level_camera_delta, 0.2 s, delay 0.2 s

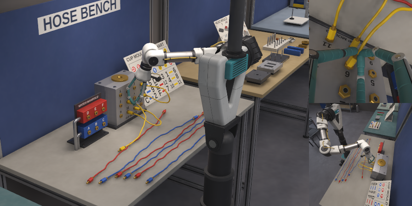R -102 1038 2358, -29 95 6, -56 -12 -82, 0, tips 0 -12 198, 1 1 199, -3 3 195. Base. Camera 1159, 0 40 92, 100 0 0

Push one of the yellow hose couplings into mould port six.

R525464466502486497549t500476501i530516501m472515504 B500500500
